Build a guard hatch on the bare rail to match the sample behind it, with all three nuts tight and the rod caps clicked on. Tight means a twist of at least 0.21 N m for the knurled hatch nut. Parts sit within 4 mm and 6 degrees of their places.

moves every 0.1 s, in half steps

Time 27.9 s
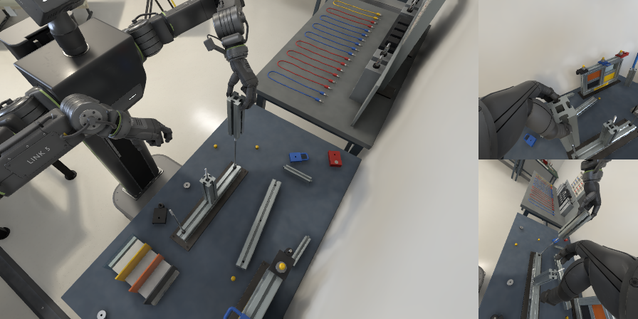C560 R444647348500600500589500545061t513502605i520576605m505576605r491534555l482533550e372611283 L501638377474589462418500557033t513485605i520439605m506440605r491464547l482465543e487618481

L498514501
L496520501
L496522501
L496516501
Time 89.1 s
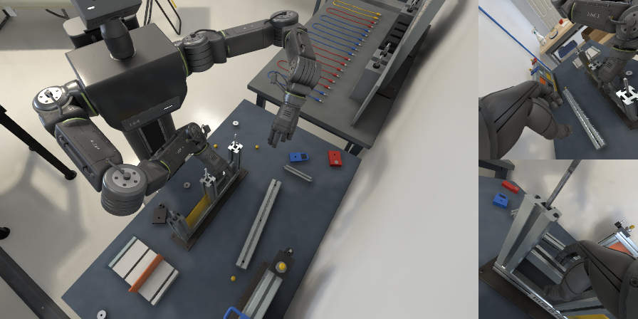C560 R487712361507600499585494448047t513511604i520569606m505571606r492534556l482533550e436640310 L531660364500600500541500591038t513486605i520435605m506436605r491466555l482467550e538630457

R498486501 L503510503
R500464500i500499500e499474498 L512530507500502500500
R514434498498492499500e490462486 L530560510500504500500
R533402491497480497500e478450479 L546592516500506500500
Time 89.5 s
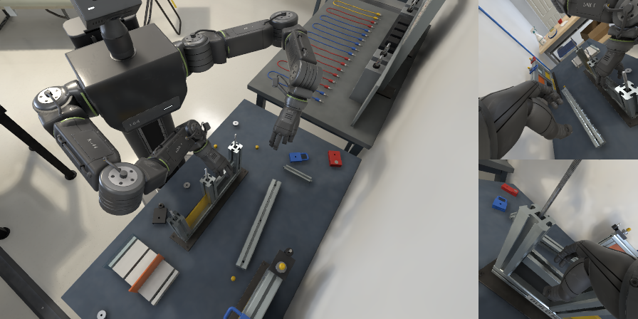C560 R488709361507600499585494448045t513510604i520568606m505568606r492534556l482533550e435636309 L533663365500600500542500591038t513486605i520435605m506436605r491466555l482467550e537632458

R545388475497466497500e460434468 L558618521500506500500
R545392454498454499500e441424459 L563630524501506498500
R531408427499444504500e418424450 L565634523501504498500
R513426397501438510500 L565638523501504498500
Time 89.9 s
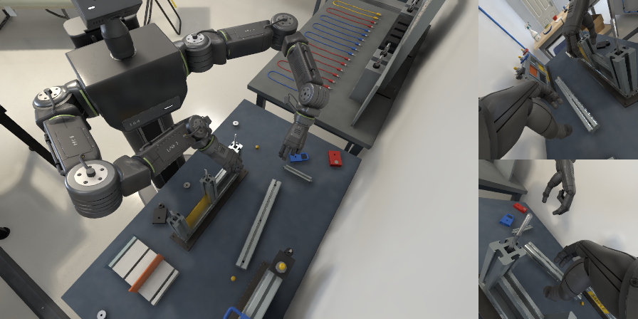C560 R496688354506600499596494473045t513510604i520568606m505568606r492534556l482533550e426624303 L545687369499600500545500589038t513486605i520436605m506436605r491466555l482467550e537635459

R491442372502436514500 L565638523499504498500
R477452359502440516500 L565638525499504498500
R467458353502444514500 L567636525499506498500
R463458355501450510500 L567632525499506498500e516540439
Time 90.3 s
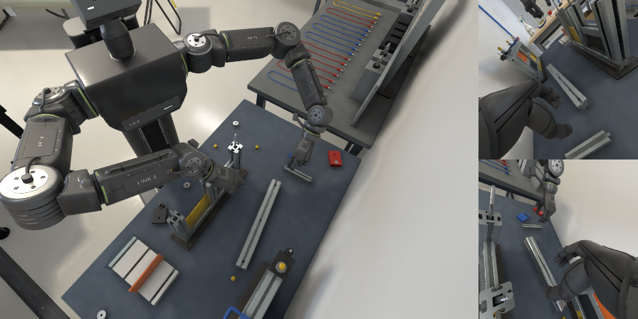C560 R494680333498600500600502506045t513510604i520568606m505568606r492534556l482533550e406616294 L556710373499600500548500588038t513486605i520436605m506436605r491466555l482467550e539641453

R457456356500456506500 L558616521499506498500e514542438
R454448359499462502500 L541592513
R452440366499468498500 L521562509499502496500
R454434374502474493500 L507530502
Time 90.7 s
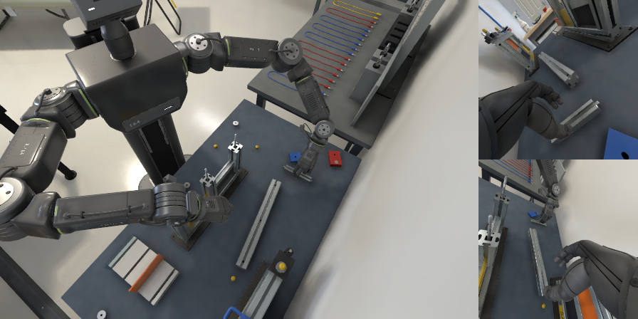C560 R486670304495600498594505535045t513510604i520568606m505568606r492534556l482533550e393620290 L566731376499600500551500586038t513486605i520436605m506436605r491466555l482467550e541648444

R459440391502480493500
R465450414502486493500
R476468444501490496500
R488484472
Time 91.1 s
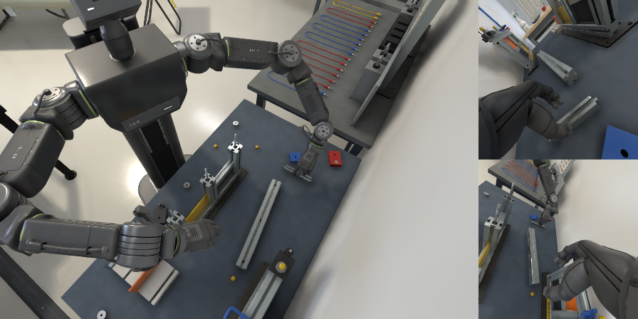C560 R480660288500600500590500544045t513510604i520568606m505568606r492534556l482533550e388623289 L566732376500600500551500586038t513486605i520436605m506436605r491466555l482467550e541649443

L498498501
hold
R496500501
hold
hold
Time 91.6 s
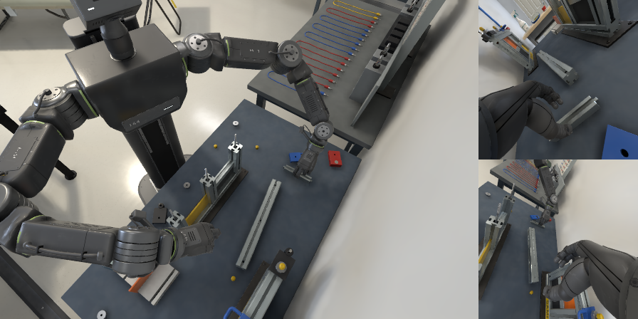C560 R480660286500600500589500545045t513510604i520568606m505568606r492534556l482533550e388623289 L566732376500600500551500586038t513486605i520436605m506436605r491466555l482467550e541649443

hold
hold
hold
L498496499
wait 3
L498508501
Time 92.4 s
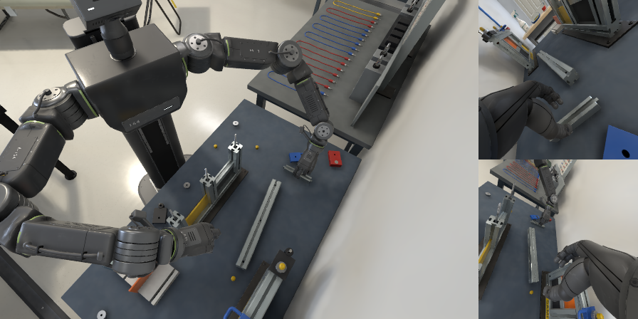C560 R480660286500600500589500545045t513510604i520568606m505568606r492534556l482533550e388623289 L566732376500600500551500586038t513486605i520436605m506436605r491466555l482467550e541648443

L499518502
L499526502
L498530501
L496532501
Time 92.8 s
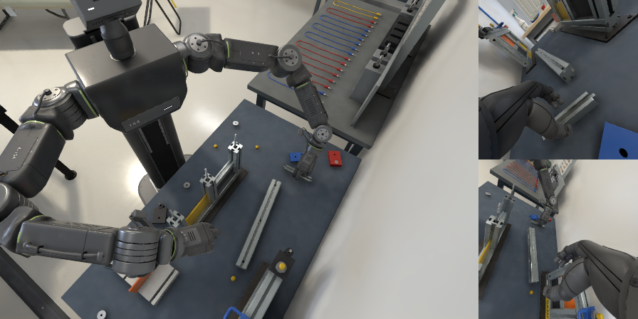C560 R480660286500600500589500545045t513510604i520568606m505568606r492534556l482533550e388623289 L567737376500600500551500586038t513486605i520436605m506436605r491466555l482467550e541651441

L496530501
L496520501
hold
L498500501
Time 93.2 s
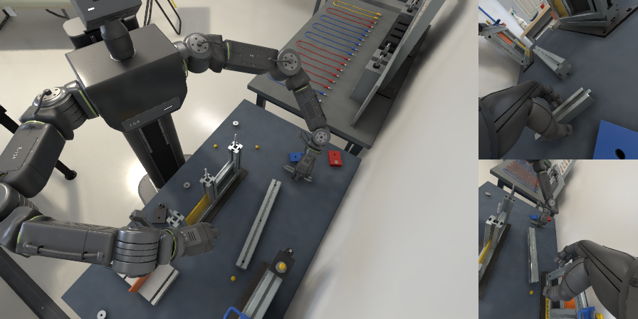C560 R480660286500600500589500545045t513510604i520568606m505568606r492534556l482533550e388623289 L566741376500600500551500586038t513486605i520436605m506436605r491466555l482467550e541654440

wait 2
Lt500492500i498502500m498503501
Lt500494501i499502501
Lt500494501i499502501
Lt500493500i500502501m498503501
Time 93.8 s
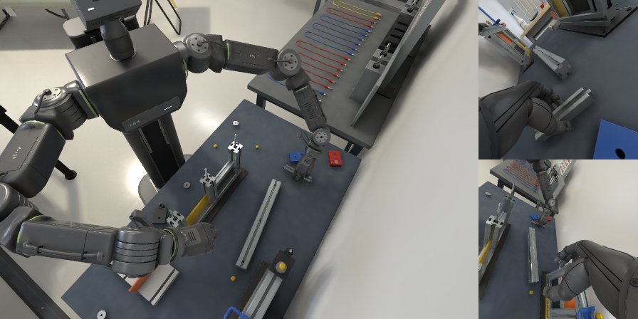C560 R480660286500600500589500545045t513510604i520568606m505568606r492534556l482533550e388623289 L566741376500600500551500586029t513480606i519437606m504438606r491466555l482467550e541654439

Lt501492500i500502501
Lt501492499i500502500m499503500
Lt501491499i500502501m500504500
Lt501490498i500503500
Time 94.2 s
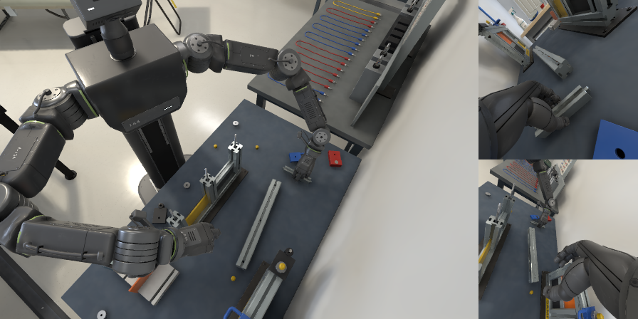C560 R480660286500600500589500545045t513510604i520568606m505568606r492534556l482533550e388623289 L566741376500600500551500586020t514472605i519439607m502441607r491466555l482467550e541654439

Lt500490498m501504500
Lt499490497i500505499m501505499
Lt499490497
Lt499490497
hold
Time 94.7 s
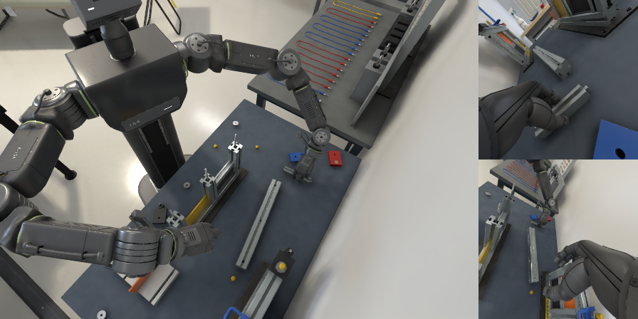C560 R480660286500600500589500545045t513510604i520568606m505568606r492534556l482533550e388623289 L566741376500600500551500586018t513471605i519440607m503441608r491466555l482467550e541654440

L498494501
L498480501
L494458500500498500500
L479430493500488500500
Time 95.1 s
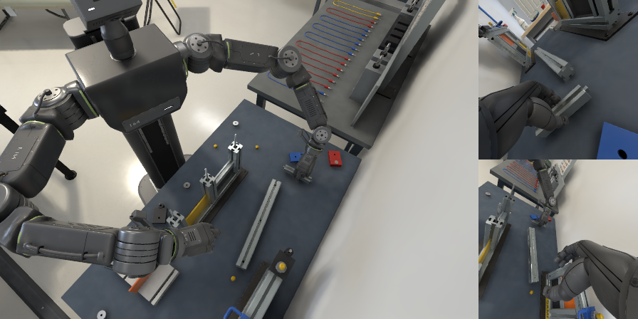C560 R480660286500600500589500545045t513510604i520568606m505568606r492534556l482533550e388623289 L566737376500600500550500587018t513471605i519440607m503440608r491466555l482467550e541652441

L461406488500476500500e497442557
Re502494501 L440390479500460500500e490436569
L421386470501450502500
L406390462501444502500
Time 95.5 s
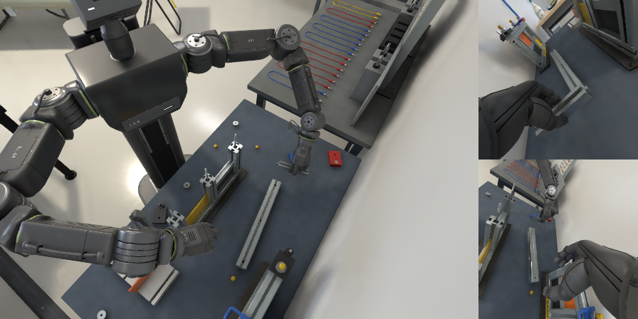C560 R480660286500600500589500545045t513510604i520568606m505568606r492534556l482533550e388622289 L555718372501600501527499596018t513471605i519440607m503440608r491466555l482467550e539641453

L398398454499442502500
L391406445498442501500
L390414440498444501500
L388424434498448501500
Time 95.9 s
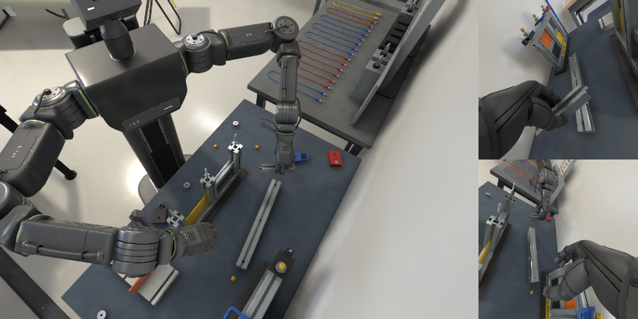C560 R480660286500600500589500545045t513510604i520568606m505568606r492534556l482533550e388622289 L536702362501600501492499600018t513471605i519440607m503440608r491466555l482467550e538637458

L388432428498450501500
L387440422498454501500e530484386
L386446418498458501500e531480358
L383454417498462501500e517480331
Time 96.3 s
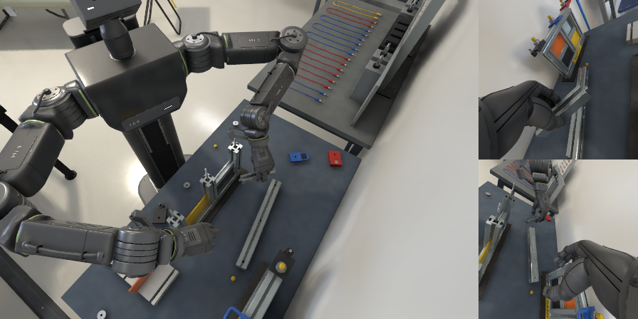C560 R480660286500600500589500545045t513510604i520568606m505568606r492534556l482533550e388622289 L519692350501600501468499595018t513471605i519440607m503440608r491466555l482467550e543635440

L381460415498464501500e499466313
L379466416498466501500e476438305
L375468419498466501500e444412300
L373474426500464500500e410394307
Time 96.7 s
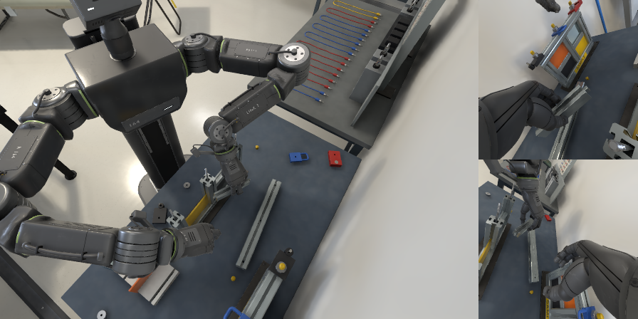C560 R480660286500600500589500545045t513510604i520568606m505568606r492534556l482533550e388622289 L495686333500600500445500584018t513471605i519440607m503440608r491466555l482467550e540625405

L370476437500460500500e377388321
L370484458500454500500e350390345
L374492481498450501500e338402375
L401506501498454499500e359432411
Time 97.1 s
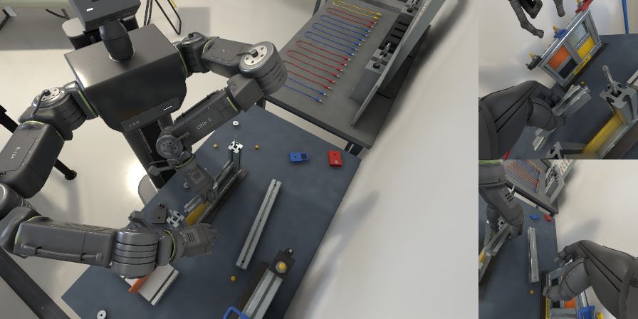C560 R480660286500600500589500545045t513510604i520568606m505568606r492534556l482533550e388622289 L472683325500600500424500565018t513471605i519440607m503440608r491466555l482467550e515605376

L435516512498466501500e395462444
L468514513500480500500e444484472
L490506509
hold
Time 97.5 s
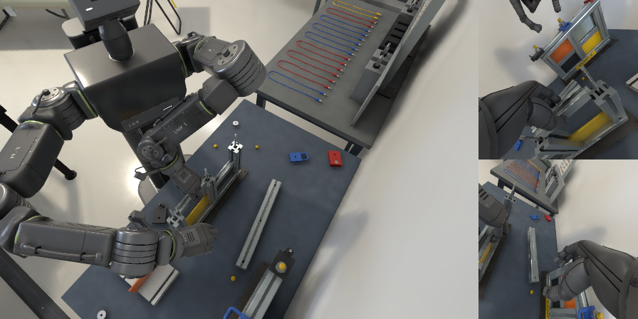C560 R480660286500600500589500545045t513510604i520568606m505568606r492534556l482533550e388622289 L466686327501600500416500555018t513471605i519440607m503440608r491466555l482467550e501600368

hold
hold
hold
hold
hold
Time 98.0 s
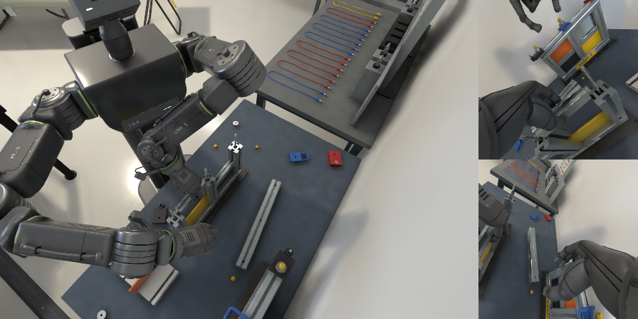C560 R480660286500600500589500545045t513510604i520568606m505568606r492534556l482533550e388622289 L466686327500600500416500555018t513471605i519440607m503440608r491466555l482467550e502600368

hold
hold
L501500504
L502500506
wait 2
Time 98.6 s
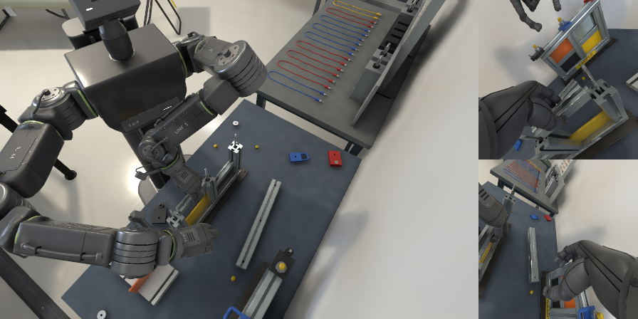C560 R480660286500600500589500545045t513510604i520568606m505568606r492534556l482533550e388622289 L466686327500600500416500555018t513471605i519440607m503440608r491466555l482467550e502600368

hold
L497502505496500499500e494494500
L496506507491500498500e487492497
L496512507491500498500
L497516505e502516491
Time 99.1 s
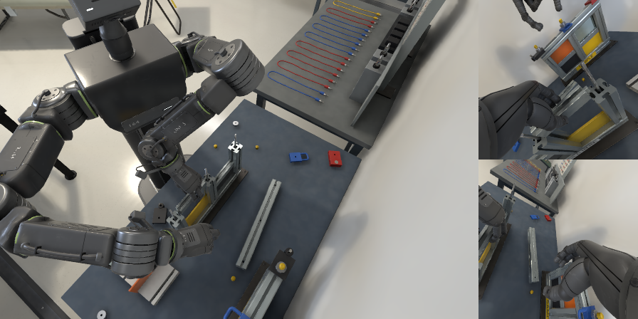C560 R480660286500600500589500545045t513510604i520568606m505568606r492534556l482533550e388622289 L466687327501600496416503555018t513471605i519440607m503440608r491466555l482467550e500599368

L502514506
L504508507502500499500
L504506507505500496500
L501508504507500496500
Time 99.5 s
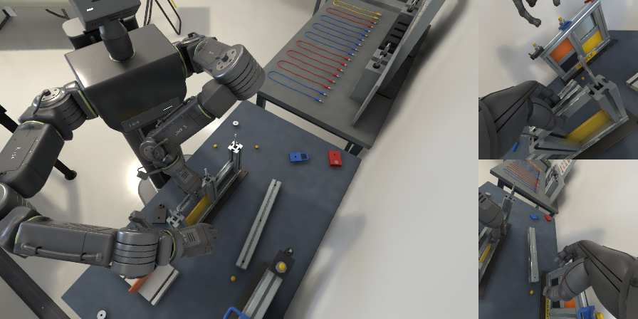C560 R480660286500600500589500545045t513510604i520568606m505568606r492534556l482533550e388622289 L466690328502600497417503555018t513471605i519440607m503440608r491466555l482467550e500602367

L498514501507500494500
L498516499507500494500
hold
hold
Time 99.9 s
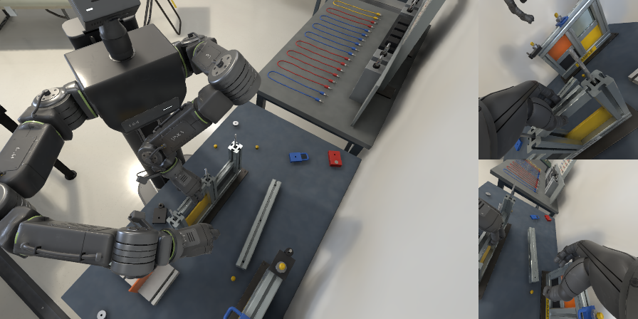C560 R480660286500600500589500545045t513510604i520568606m505568606r492534556l482533550e388622289 L466692328505600502417503555018t513471605i519440607m503440608r491466555l482467550e498604365

hold
hold
L501518504
L501538502
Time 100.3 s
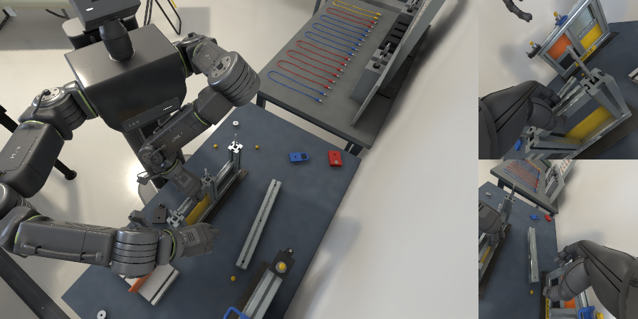C560 R480660286500600500589500545045t513510604i520568606m505568606r492534556l482533550e388622289 L466694328505600502417503555018t513471605i519440607m503440608r491466555l482467550e498604364

L501564502
L499578502e499566473
L499576502
L499562504
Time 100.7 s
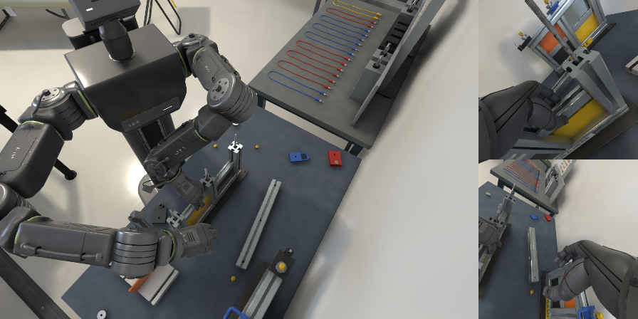C560 R480660286500600500589500545045t513510604i520568606m505568606r492534556l482533550e388622289 L466708327505600502417503555018t513471605i519440607m503440608r491466555l482467550e497614360

L501542504
L501526504
hold
hold
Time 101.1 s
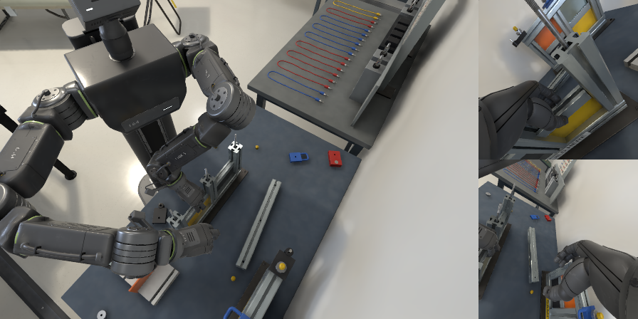C560 R480660286500600500589500545045t513510604i520568606m505568606r492534556l482533550e388622289 L466712328505600502417503555018t513471605i519440607m503440608r491466555l482467550e497619358

hold
Rt500503500i500497499m500496499 L501500502t499498499i500503499m500504499
Rt500509500i500492499m500491499 Lt500499500i500501500m500501500
Rt500510501i500491500m500491500 Lt500501500i500499500m500499500
Rt500505500i500498500m500498500r500500499 Li500498500m500498500
Rt500499500i500499500m500499500 Lt500501500i500497500m500498500
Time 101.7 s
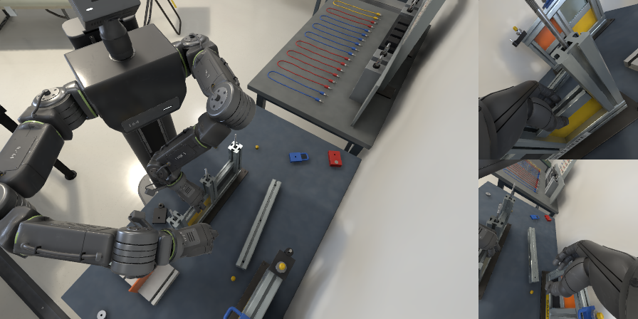C560 R480660286500600500589500545030t513518605i520560605m505560605r492534556l482533550e388622289 L466712328505600502417503555020t513472605i519439607m503440608r491466555l482467550e497620358

Rt500503500i500495500m500496500 Lt500502500i500497500m500497500
Ri500495500 Lt500507499i500496499m500495499
Ri500495500 Lt500512499i500494499m501493498
Rt500503500i500499500 Lt500514500i500494499m502493498
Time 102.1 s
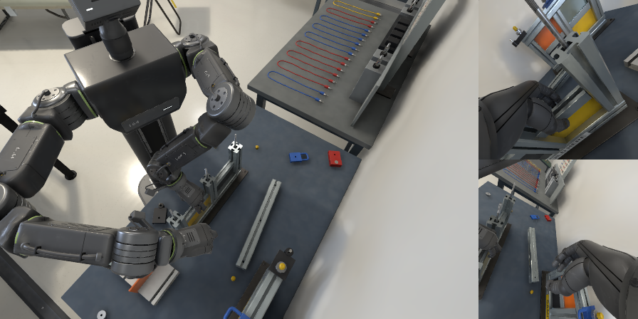C560 R480660286500600500589500545023t513521605i520556605m505556605r492534555l482533550e388622289 L466713327505600502417503555031t513478605i519435606m503434607r491466555l482467550e497620358

Rt500507498i500496499m500496499r500500499l501500499 Lt500510500i500498499m502497498
Rt500502500i500499500m500499500r500500501l501500500 Lm501501499
Rm500501500r500500501
R499500502500502500500t499498501i500502501l500500501 L501494504
